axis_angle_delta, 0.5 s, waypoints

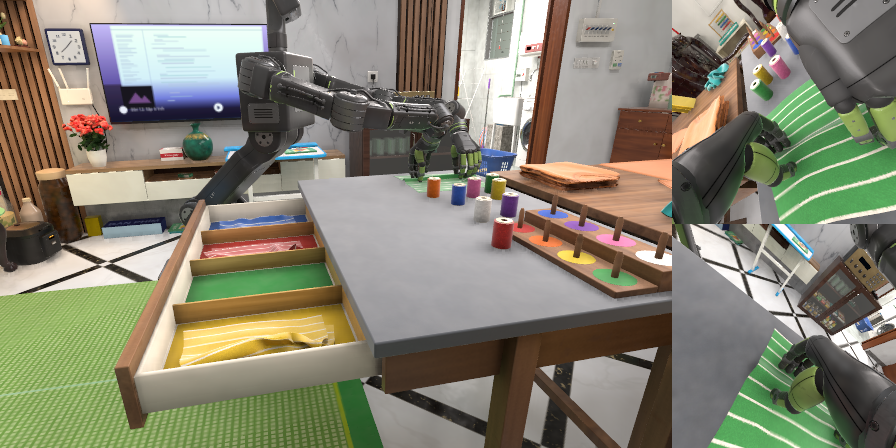R 501 -28 757, -1 1 -100, -43 90 1, 32, tips 15 23 124, 21 70 125, 4 71 125, -12 71 121, -28 73 109. L 638 27 759, 0 0 -100, -44 90 0, 24, tips 15 -28 125, 21 -66 125, 4 -66 125, -12 -67 122, -27 -69 109. Base. Camera 565 -1309 1041, -25 91 -33, 97 25 -2

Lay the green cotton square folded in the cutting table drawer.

right position: -0.1 0.0 -0.5; gripper: 3.2; thumb: 0.0 0.0 0.0; index: 0.0 0.0 0.0; middle: 0.0 0.0 0.0; ring: 0.0 0.0 0.0; little: 0.0 0.0 0.0
left position: 0.0 0.0 -0.6; rotation: -0.98 -0.17 0.08 0.5; thumb: 0.0 0.0 0.0; index: 0.0 0.1 0.0; middle: 0.0 0.1 0.0; little: 0.0 0.0 0.0
